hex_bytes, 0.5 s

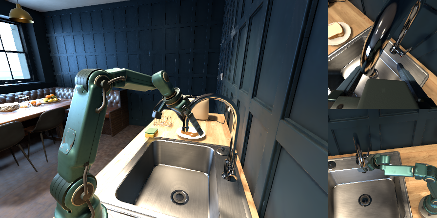R 112 226 524, 53 81 26, 43 1 -90, 80. Camera 1364, 0 28 96, 100 0 0

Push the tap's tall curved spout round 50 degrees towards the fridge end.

72CC0D75888E811735000
